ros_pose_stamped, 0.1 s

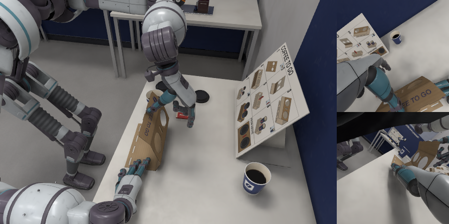R 617 -480 760, 14 22 -97, -3 98 22, 35, tips 72 128 92, 37 177 119, 6 190 126. L 691 -277 966, -34 -2 -94, -94 -5 34, 86, tips 21 14 152, 22 -129 152, 8 -55 93. Camera 792 -825 1521, -14 71 -69, 98 20 0
right_pose: {position: {x: 0.6167, y: -0.4800, z: 0.7601}, orientation: {x: -0.008, y: 0.991, z: 0.110, w: 0.070}}
right_gripper: {position: 0.0352}
right_thumb: {thumb_x: 0.0724, thumb_y: 0.1279, thumb_z: 0.0916}
right_index: {index_x: 0.0373, index_y: 0.1772, index_z: 0.1193}
right_middle: {middle_x: 0.0064, middle_y: 0.1897, middle_z: 0.1259}
left_pose: {position: {x: 0.6912, y: -0.2770, z: 0.9655}, orientation: {x: 0.717, y: -0.676, z: -0.116, w: 0.126}}
left_gripper: {position: 0.0858}
left_thumb: {thumb_x: 0.0213, thumb_y: 0.0141, thumb_z: 0.1516}
left_index: {index_x: 0.0221, index_y: -0.1294, index_z: 0.1525}
left_middle: {middle_x: 0.0084, middle_y: -0.0547, middle_z: 0.0931}

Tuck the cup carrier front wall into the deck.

right_pose: {position: {x: 0.6170, y: -0.4814, z: 0.7535}, orientation: {x: -0.009, y: 0.994, z: 0.087, w: 0.070}}
right_gripper: {position: 0.0202}
right_thumb: {thumb_x: 0.0724, thumb_y: 0.1279, thumb_z: 0.0917}
right_index: {index_x: 0.0384, index_y: 0.1692, index_z: 0.1283}
right_middle: {middle_x: 0.0077, middle_y: 0.1865, middle_z: 0.1297}
left_pose: {position: {x: 0.6583, y: -0.2805, z: 0.9516}, orientation: {x: 0.716, y: -0.676, z: -0.118, w: 0.126}}
left_thumb: {thumb_x: 0.0212, thumb_y: 0.0142, thumb_z: 0.1522}
left_index: {index_x: 0.0220, index_y: -0.1291, index_z: 0.1525}
left_middle: {middle_x: 0.0084, middle_y: -0.0547, middle_z: 0.0930}
